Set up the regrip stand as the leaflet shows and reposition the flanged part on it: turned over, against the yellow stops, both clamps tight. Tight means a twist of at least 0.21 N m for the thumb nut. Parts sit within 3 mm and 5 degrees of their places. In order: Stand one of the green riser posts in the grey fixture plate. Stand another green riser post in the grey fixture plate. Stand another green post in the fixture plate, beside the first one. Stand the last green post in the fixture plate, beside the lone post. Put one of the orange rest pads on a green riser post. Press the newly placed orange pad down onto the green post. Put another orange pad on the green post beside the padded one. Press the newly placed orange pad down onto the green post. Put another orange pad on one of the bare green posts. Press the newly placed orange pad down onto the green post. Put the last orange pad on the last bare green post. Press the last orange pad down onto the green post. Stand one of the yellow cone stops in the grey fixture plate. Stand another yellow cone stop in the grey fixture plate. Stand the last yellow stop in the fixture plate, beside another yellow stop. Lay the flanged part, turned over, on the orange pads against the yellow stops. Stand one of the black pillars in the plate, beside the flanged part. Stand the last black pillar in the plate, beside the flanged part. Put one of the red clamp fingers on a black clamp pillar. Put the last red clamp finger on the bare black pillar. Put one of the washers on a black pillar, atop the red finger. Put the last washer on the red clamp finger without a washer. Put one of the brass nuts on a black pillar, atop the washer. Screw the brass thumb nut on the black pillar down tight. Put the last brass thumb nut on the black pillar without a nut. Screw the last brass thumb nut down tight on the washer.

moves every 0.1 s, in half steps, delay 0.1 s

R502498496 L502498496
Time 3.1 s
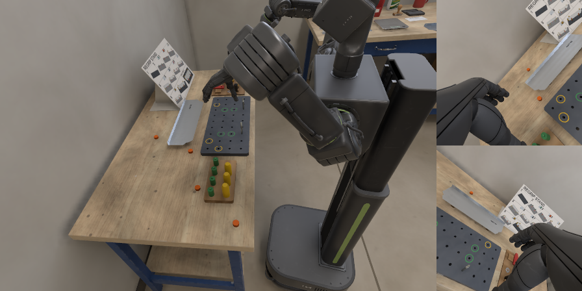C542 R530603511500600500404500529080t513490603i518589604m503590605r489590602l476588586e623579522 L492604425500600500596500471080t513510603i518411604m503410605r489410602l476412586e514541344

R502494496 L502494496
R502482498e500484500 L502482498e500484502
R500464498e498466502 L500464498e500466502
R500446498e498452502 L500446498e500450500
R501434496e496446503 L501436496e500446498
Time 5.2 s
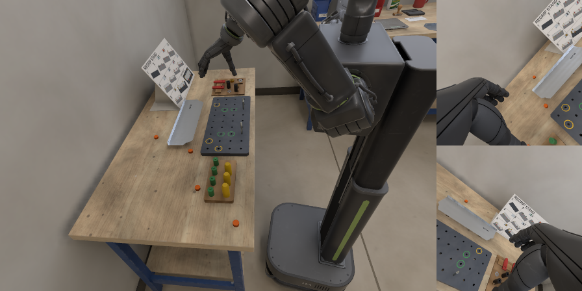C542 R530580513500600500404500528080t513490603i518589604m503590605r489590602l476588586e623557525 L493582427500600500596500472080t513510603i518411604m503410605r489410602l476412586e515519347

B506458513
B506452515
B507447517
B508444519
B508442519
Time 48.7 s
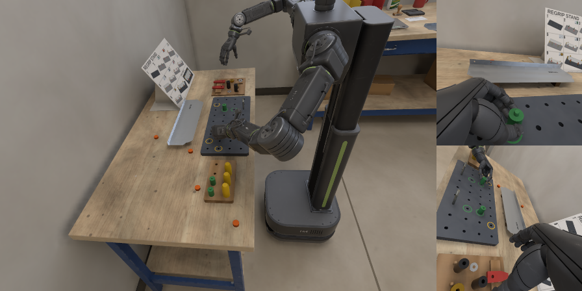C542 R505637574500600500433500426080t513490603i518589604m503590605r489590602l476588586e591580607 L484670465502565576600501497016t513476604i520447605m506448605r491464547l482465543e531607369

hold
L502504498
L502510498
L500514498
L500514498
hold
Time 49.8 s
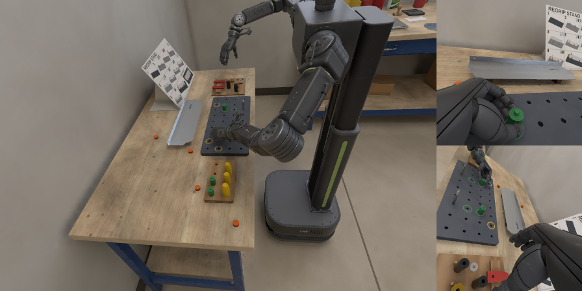C542 R505637574500600500433500426080t513490603i518589604m503590605r489590602l476588586e591580607 L484673465502565576600501497016t513476604i520447605m506448605r491464547l482465543e532609370

Li498509497e508510499
Le525526497
Le539540495
L502500498e549550496
Le552554501
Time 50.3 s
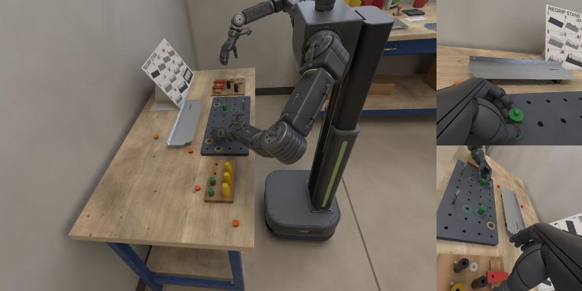C542 R505637574500600500433500426080t513490603i518589604m503590605r489590602l476588586e591580607 L484673465502565576600501497015t514476604i520447605m505448605r491464547l482465543e535612369

L502500498500500500500e556556503
Le556556507
Le557556511
Le558558518
Le561560524
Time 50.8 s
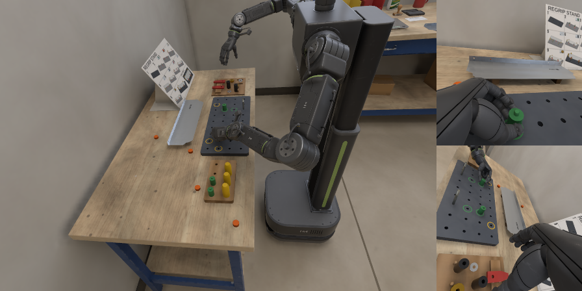C542 R505637574500600500433500426080t513490603i518589604m503590605r489590602l476588586e591580607 L484673465502565576600501497015t514476604i520447605m505448605r491464547l482465543e545623370

Le564564533
Le569568541
Lt500485495i499507498m500507497e572572554
Lt500494498i500503499m500503499e559556546
Lt500501500i500499500m500499500
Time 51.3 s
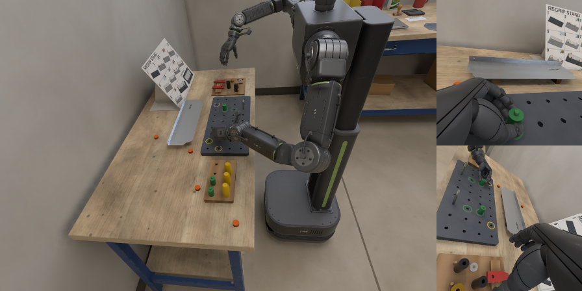C542 R505637574500600500433500426080t513490603i518589604m503590605r489590602l476588586e591580607 L484673465502565576600501497015t513476604i520447605m505448605r491464547l482465543e558636376

Lt500501500
Lt500501500i500498500m500498500
Lt500502500i500498500m500498500
Lt500504500i500495500m500495500
Lt500507500i500492500m500491500r500501504l500501503
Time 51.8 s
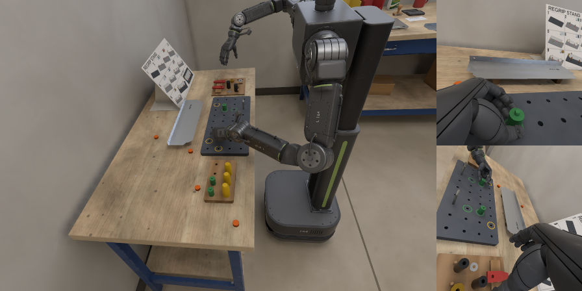C542 R505637574500600500433500426080t513490603i518589604m503590605r489590602l476588586e590580607 L484673465502565576600501497020t513478604i520445606m505446605r491464547l482465543e563640380

Lt500505500r500501503
Lt499503500r500503504l501502503
Li500499500r500501504l501502503
hold
Lr500499503
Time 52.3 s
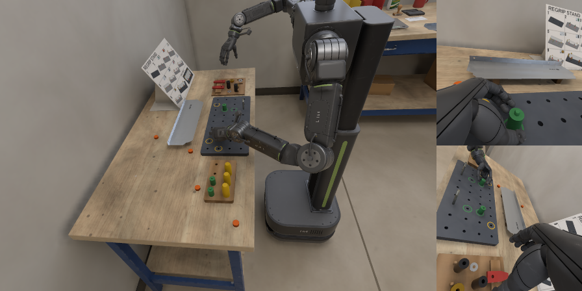C542 R505637574500600500433500426080t513490603i518589604m503590605r489590602l476588586e590580607 L484673465502565576600501497035t513484604i520437606m505437605r492467552l482467547e563640380

Lr500500502l500500501
L502496498
L502472498
L501438496500502500500l500499501
L496422469491510505500
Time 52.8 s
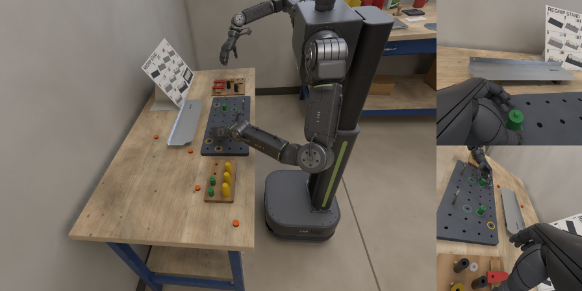C542 R505637574500600500433500426080t513490603i518589604m503590605r489590602l476588586e590580607 L484671465502565576600501497035t512485604i520437606m505437605r492466555l482468549e563640380

L492424436481520510500
L489446402470532516500
L485468379465538518500
L483482367461542519500e471364416
L482488360459542521500e484378435
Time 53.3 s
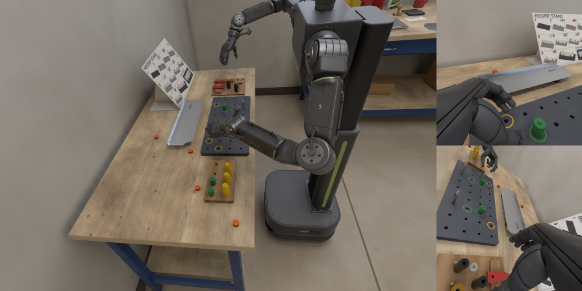C542 R505637574500600500433500426080t513490603i518589604m503590605r489590602l476588586e590580607 L483660452507576565598506482035t512485604i520437606m505437605r492466555l482467550e556624366

L482488360459544521500
L484490361459544521500
L484492363459544521500
L486492363459544523500
L486492363457544523500
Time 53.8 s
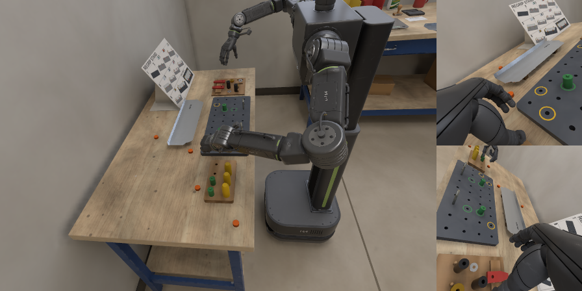C542 R505637574500600500433500426080t513490603i518589604m503590605r489590602l476588586e591580607 L479659419511593534585510448035t512485604i520437606m505437605r492466555l482467550e555602355

L487494365457544523500
L489506384459542521500
L494524408463540517500
L497526443472528513500
L500518472
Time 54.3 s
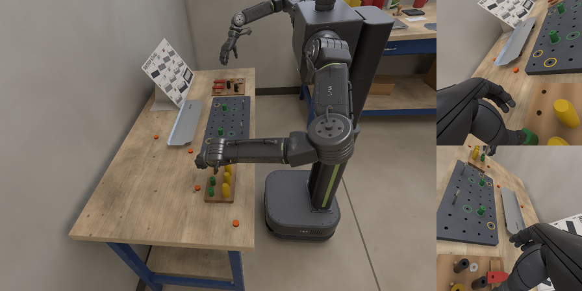C542 R505637574500600500433500426080t513490603i518589604m503590605r489590602l476588586e591580607 L476660395502600505565503424035t512485604i520437606m505437605r492466555l482467550e556596353

L501506490492506503500
hold
hold
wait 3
L502498502
hold
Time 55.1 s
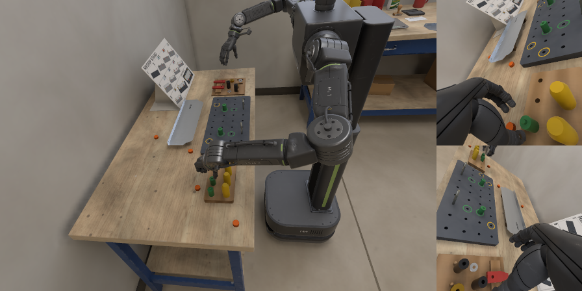C542 R505637574500600500433500426080t513490603i518589604m503590605r489590602l476588586e590580607 L476662392500600500561500421035t512485604i520437606m505437605r492466555l482467550e556597353

hold
hold
L504524501
L504546501
L506560501
L504554501
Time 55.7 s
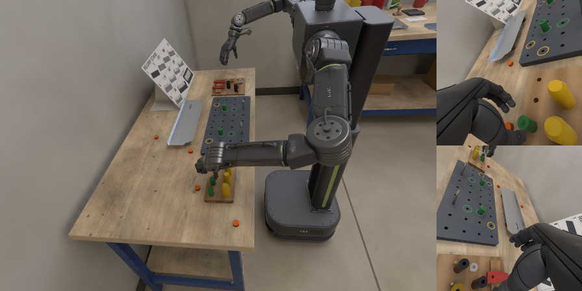C542 R505637574500600500433500426080t513490603i518589604m503590605r489590602l476588586e590580607 L476664393500600500561500421035t512485604i520437606m505437605r492466555l482467550e556599354

L504538501
hold
hold
hold
hold
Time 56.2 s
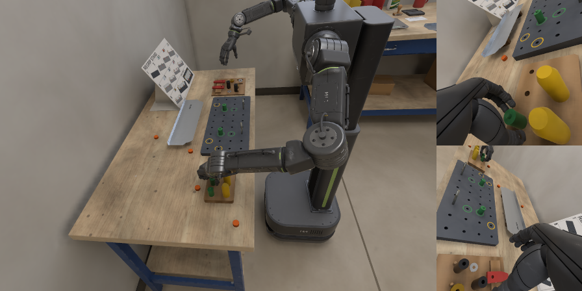C542 R505637574500600500433500426080t513490603i518589604m503590605r489590602l476588586e591580607 L476672393500600500561500421035t512485604i520437606m505437605r492466555l482467550e555603355

Lt500497500i500504500m500503500
Lt500495500i500506500m500505500
Lt500495500i500506500m500505500
Lt500495500i500506500m500505500
Lt500496500i500506500m500505500
Lt500496500i500506500m500505500
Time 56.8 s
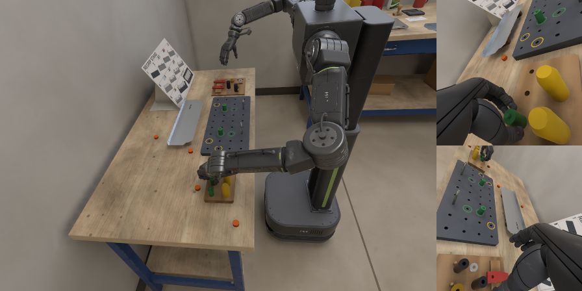C542 R505637574500600500433500426080t513490603i518589604m503590605r489590602l476588586e590580607 L476672393500600500561500421022t513479605i520444606m505443605r492466555l482467550e555603355

Lt500496500i500506500m500505500
Lt500501500i500501500m500505500
Lt500498499i499503499m500501499
Lt501492498i499505498m500502498r500500499l500500499
L502496498t501490498r500500497l501500498
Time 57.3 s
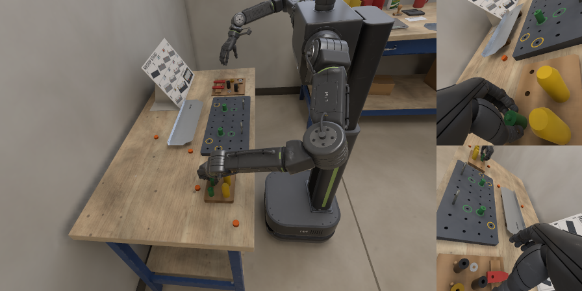C542 R505637574500600500433500426080t513490603i518589604m503590605r489590602l476588586e591580607 L476672393500600500561500421017t513478605i520448606m505447605r492466555l482467550e555603355

L502472500t501491498
L502444502m500503499l501500498
L506426515r500500498l500500498
L512424534r500500498l500500498
L519442571i499505498r500500498l500500498
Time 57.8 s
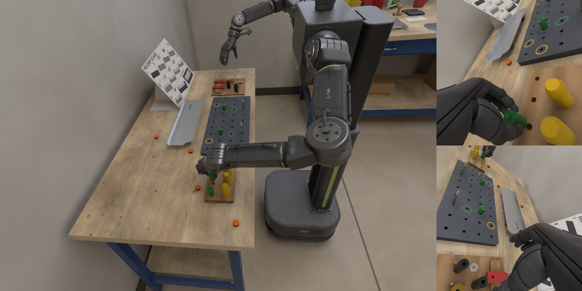C542 R505637574500600500433500426080t513490603i518589604m503590605r489590602l476588586e590580607 L476664394500600500561500421016t513476604i520448606m505447605r492466552l482467547e556599354

L525462604t501491498i499506498m500504499r500500498
L530480627t501490497r500500498l500499498
L534490640r500499498
L534492644m500504498
L536494644r500499499l500499499
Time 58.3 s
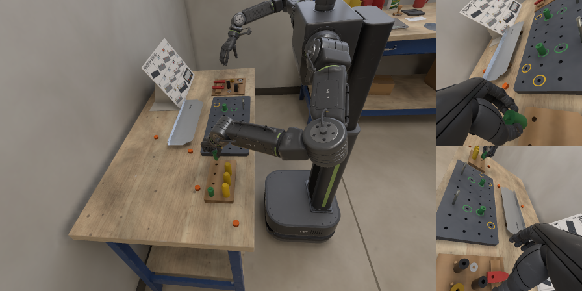C542 R505637574500600500433500426080t513490603i518589604m503590605r489590602l476588586e590580607 L481658416500600499561499421015t513476604i521448605m505447605r492466549l482466544e554600355

L536492644
L536494644
L534492644r500499499
L534494642
L534494642
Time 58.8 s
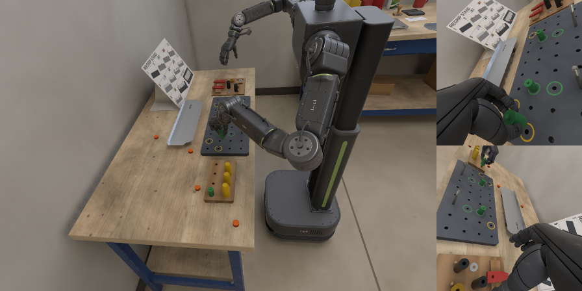C542 R505637574500600500433500426080t513490603i518589604m503590605r489590602l476588586e590580607 L487657443500600499561499421015t513476604i521448605m505447605r492465548l482465543e546616365

L536494642e442572603
L536492644e432548602
L536492644e420522601
L536492644e412500602
L536494642e410486605
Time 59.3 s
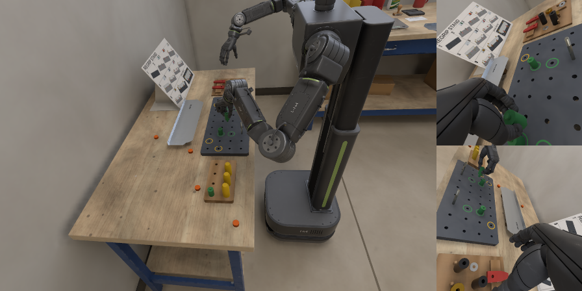C542 R505637574500600500433500426080t513490603i518589604m503590605r489590602l476588586e591580607 L495656476500600500561499421015t513476604i521448605m505447605r492465547l482465543e533630385

L536494640e411474611
L535496638e416464616
L533510633e426458615
L531528621e441460609
L523554588e469480581
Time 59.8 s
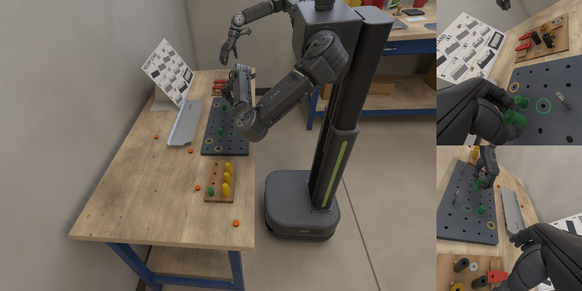C542 R505637575500600500433500426080t513490603i518589604m503590605r489590602l476588586e591580607 L501657505500600499561500421015t513476604i521448605m505447605r492465547l482465543e516625409

L514568550
L507556521
hold
hold
hold
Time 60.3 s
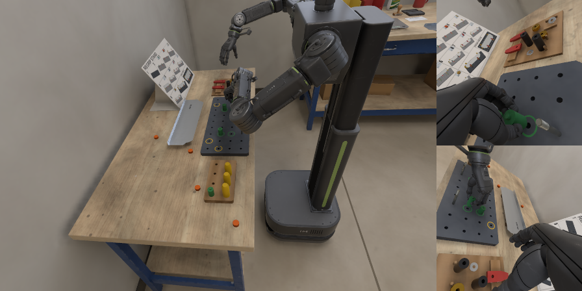C542 R505637574500600500433500426080t513490603i518589604m503590605r489590602l476588586e591580607 L503666514500600500561500421015t513476604i521448605m505447605r492465547l482465543e513624420

L502502498
hold
L500504498
L500508498496500499500
L500510500
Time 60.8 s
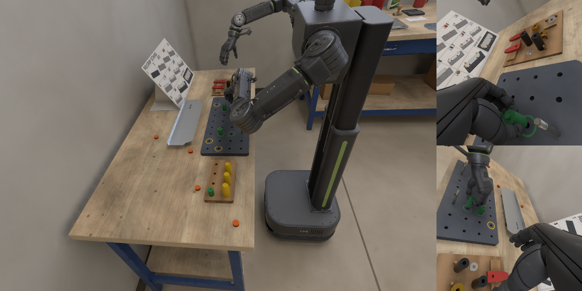C542 R505637575500600500433500426080t513490603i518589604m503590605r489590602l476588586e591580607 L503667514500600500561500421015t513476604i521448605m505447605r492465547l482465543e513624419

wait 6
L501500496
hold
hold
L502498496
hold
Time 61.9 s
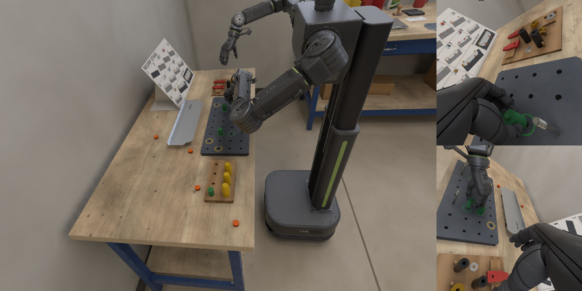C542 R505637574500600500433500426080t513490603i518589604m503590605r489590602l476588586e591580607 L503669514500600498561498421015t513476604i521448605m505447605r492465547l482465543e513624420

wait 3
L502500500
L502502500
L502504500t502490498i498507498r499499499
L502508498
L502512498
L502516498
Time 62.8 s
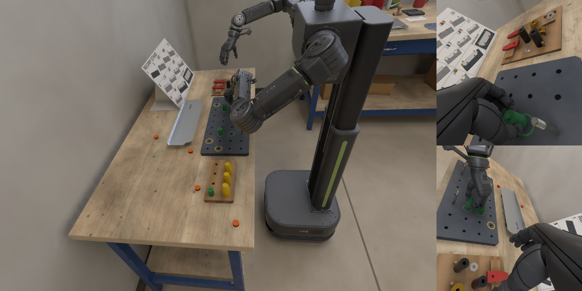C542 R505637574500600500433500426080t513490603i518589604m503590605r489590602l476588586e591580607 L503670514500600498561498421015t513476604i520449605m505447605r491464547l482465543e513625420

L502520498
L502516496500500500500
hold
hold
hold
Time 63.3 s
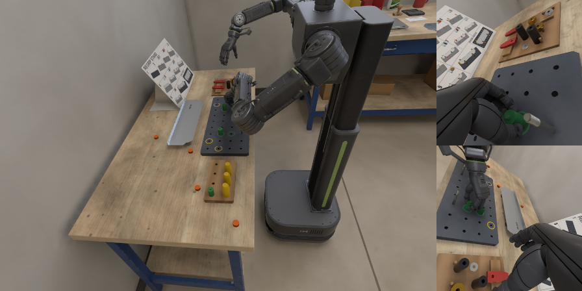C542 R505637574500600500433500426080t513490603i518589604m503590605r489590602l476588586e591580607 L503673514500600498561498421015t513476604i520449605m505447605r491464547l482465543e514626420

Lt501495499i500503499m500502500
Lt499500500i500501500m500501500
L500500498t500501500i500499500m500499500
Lt500502500i499498500m500498500
Lt500502500i500498500m500498500
Lt500503500i500497500m500497500
L502498498t500507500i500490500m500492500r500501503l500500501
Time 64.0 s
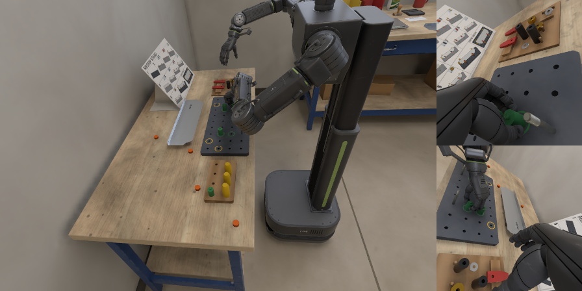C542 R505637574500600500433500426080t513490603i518589604m503590605r489590602l476588586e591580607 L503673514500600498561498421020t513478605i520446606m505445605r491464547l482465543e514626420

Lt500506500i500491500l501502503
Lr500502506l500502504
Lr500500504l500501502
Lr500500503l500500501
Lr500500502l501500501
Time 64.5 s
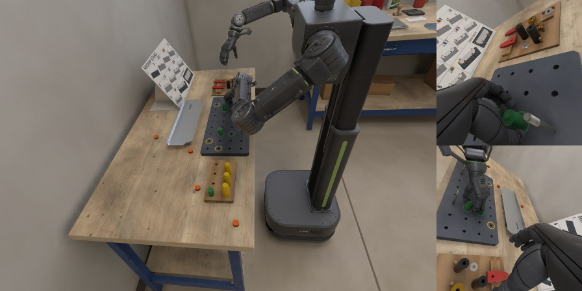C542 R505637574500600500433500426080t513490603i518589604m503590605r489590602l476588586e591580607 L503673514500600498561498421035t513484605i520437606m505437605r491466552l482467547e514626420

hold
Lr500500502l500500501
L502480496l500500501
L501446496r500500501l500500501
L495424475r500501501l500500501
L488428436l500500501e481460441
L479448398l501500501e493460402
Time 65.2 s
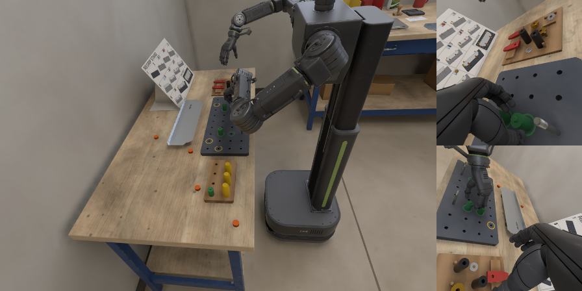C542 R505637574500600500433500426080t513490603i518589604m503590605r489590602l476588586e591580607 L503668514500600498561498421035t513485605i520436606m505437605r491466555l482467549e513624420

L474470372e506460376
L472486359
L471494353
L471496353
L471496353
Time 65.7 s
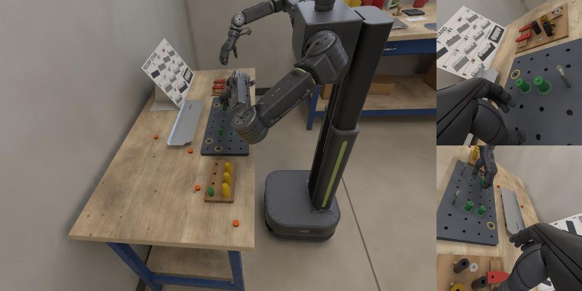C542 R505637574500600500433500426080t513490603i518589604m503590605r489590602l476588586e591580607 L498660490500600498561499421035t513485605i520436606m505437605r491467556l482467550e515616396

L471496353
L471496353500500500500
L471496353e572430398
L471496353502500500500
L470496355
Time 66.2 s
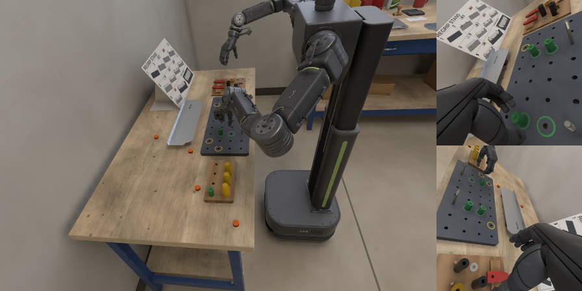C542 R505637574500600500433500426080t513490603i518589604m503590605r489590602l476588586e591580607 L491659460500600498561499421035t513485605i520436606m505437605r491467556l482467550e528605371

L470496355
L468496355
L468496355
L468496355
L470496355
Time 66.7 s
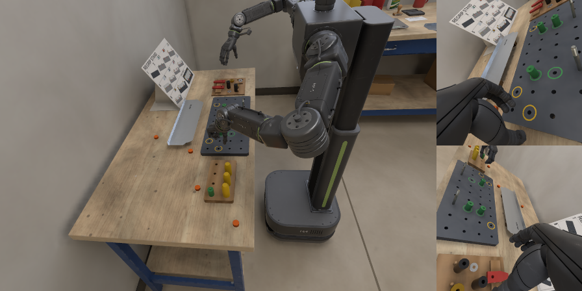C542 R505637574500600500433500426080t513490603i518589604m503590605r489590602l476588586e591580607 L485659430500600499561499421035t513485605i520436606m505437605r491467556l482467550e544592357

L470494355
L470494355
L470494355
L470496357502500502500
L473506369
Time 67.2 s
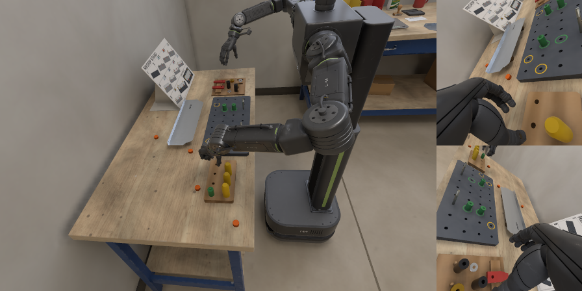C542 R505637574500600500433500426080t513490603i518589604m503590605r489590602l476588586e591580607 L479658401501600499561499421035t513485605i520436606m505437605r491467556l482467550e553586352

L479524394
L487528428
L495522461
L498510484
hold
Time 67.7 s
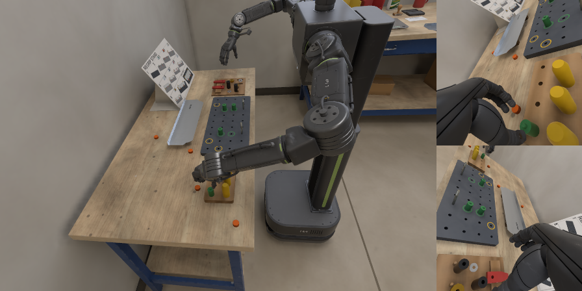C542 R505637574500600500433500426080t513490603i518589604m503590605r489590602l476588586e590580607 L474661381500600501561501421035t513485605i520436606m505437605r491467556l482467550e553587352

hold
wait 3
L502500502
hold
hold
hold
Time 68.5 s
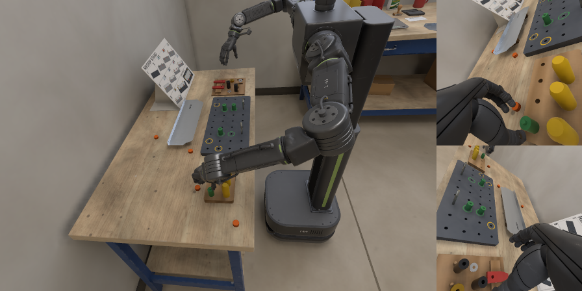C542 R505637574500600500433500426080t513490603i518589604m503590605r489590602l476588586e591580607 L474662380500600500561500421035t513485605i520436606m505437605r491467556l482467550e553587353

L504522502
L506544503
L506556501
L504552501
L502536500
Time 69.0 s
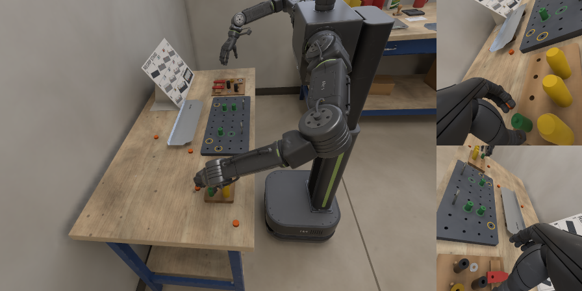C542 R505637574500600500433500426080t513490603i518589604m503590605r489590602l476588586e591580607 L474668380500600500561500421035t513485605i520436606m505437605r491467556l482467550e552589353

L502518500
hold
hold
hold
Lt500494500i500506500m500505500
hold
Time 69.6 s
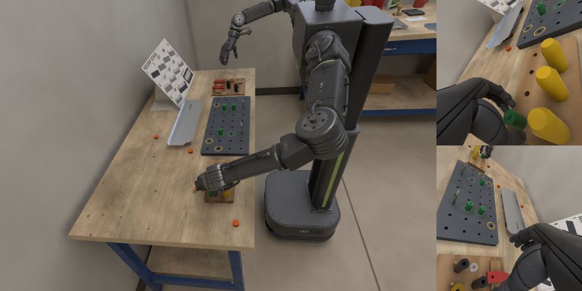C542 R505637574500600500433500426080t513490603i518589604m503590605r489590602l476588586e591580607 L474672380500600500561500421035t513485605i520436606m505437605r491467556l482467550e550591354

Li500507500m500505500
Lt500495500i500507500m500505500
Lt500495500i500507500m500505500
Li500507499m500505500
Lt499500500i500506499m500505500
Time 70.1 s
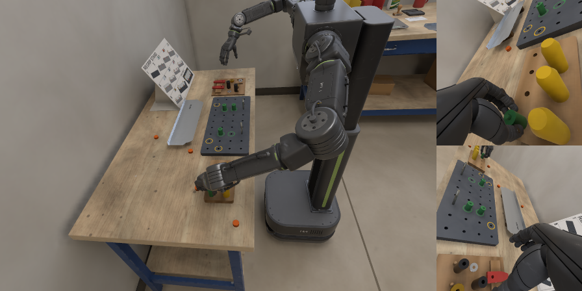C542 R505637574500600500433500426080t513490603i518589604m503590605r489590602l476588586e591580607 L474672380500600500561500421018t513477605i520447606m505445605r491467556l482467550e550591354

Lt500496499i499503499m500501499
Lt501491498i499504499m500502499r500500498l500500499
Lt501486496i499505498m500503498l500500498
L502484500r500500497
L502458500i499507498m500505498l501500498
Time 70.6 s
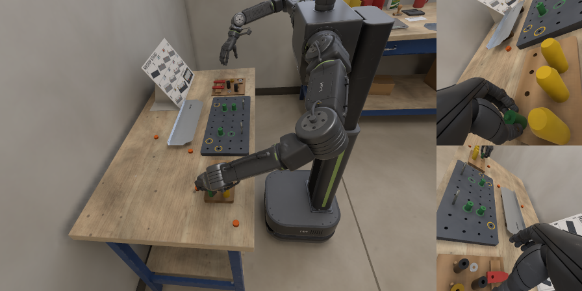C542 R505637574500600500433500426080t513490603i518589604m503590605r489590602l476588586e591580607 L474672380500600500561500421015t513475604i521449606m505446605r491467554l482467548e550591354

L503436506r500500498l501499498
L506424517r500500498
L513432542t502489497i498507498r500500498l500500498
L522448576
L531470605r500500498l500500498
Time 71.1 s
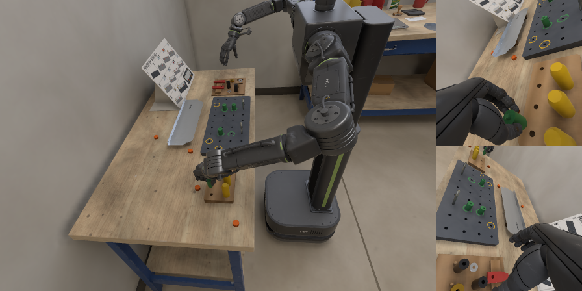C542 R505637574500600500433500426080t513490603i518589604m503590605r489590602l476588586e591580607 L475660384500600500561500421015t512475604i521449606m505446605r492467551l482466545e554586352

L536486624
L539496634r500499498
L539500638
L538502640e462518513
L538502640
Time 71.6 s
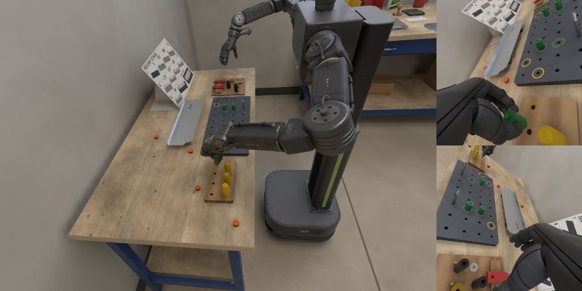C542 R505637574500600500433500426080t513490603i518589604m503590605r489590602l476588586e590580607 L482658410500600499561500421015t513475604i520449606m505446605r492466549l482466544e553587352

L540502638t502489497r500499499l500499499
L540502638
L540502638
L539502638
L539504636r500499499
